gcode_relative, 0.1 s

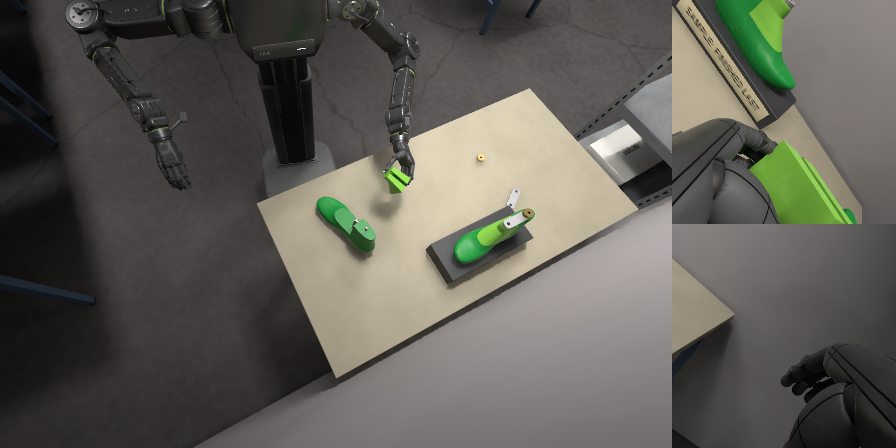R 442 -364 231, 33 7 -94, 92 19 34, 73, tips 12 -4 105, 17 81 106, 3 82 105, -11 82 102, -23 82 89. L 541 280 179, 72 -69 -8, -60 -68 42, 66, tips 12 -1 104, 18 -80 105, 3 -80 106, -11 -79 102, -23 -80 90. Base. Camera 1012 -57 1099, -35 11 -93, 22 98 3

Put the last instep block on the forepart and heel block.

T1 G91 G1 X0.0 Y0.0 Z0.0 A0.0 B0.0 C0.0 S72.6
T2 G91 G1 X4.7 Y-10.2 Z1.3 A-3.9 B2.1 C0.4 S51.0
